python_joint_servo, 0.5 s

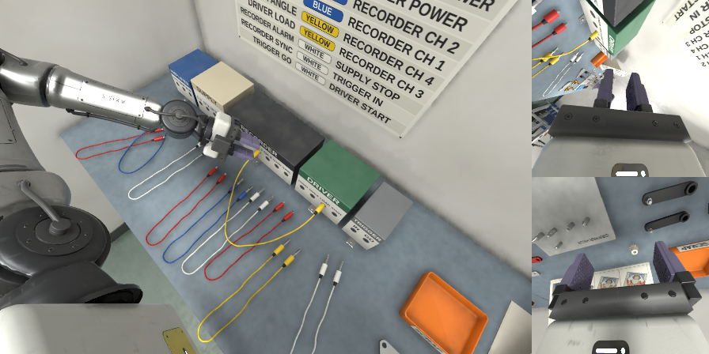R joints 8 83 -23 122 76 -81 35, 356 -446 957, 0 0 -100, 0 100 0, 94. L joints 40 96 -68 133 -41 6 51, 387 324 1039, 61 -66 -44, 62 5 78, 23. Torso joints 380. Base. Head 50 62. Camera 202 49 1510, 30 36 -88, 77 -64 0
right.servo_j([0.142, 1.457, -0.404, 2.134, 1.334, -1.414, 0.612])
right.gripper.move(0.094)
left.servo_j([0.696, 1.679, -1.193, 2.319, -0.711, 0.109, 0.886])
left.gripper.move(0.023)
torso.move(0.380)
base.move(0.000, 0.000, 0.000)
head.move(0.871, 1.081)

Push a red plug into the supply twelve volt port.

right.servo_j([0.145, 1.464, -0.400, 2.138, 1.342, -1.417, 0.612])
left.servo_j([0.656, 1.701, -1.174, 2.320, -1.328, 0.474, 0.977])
torso.move(0.377)
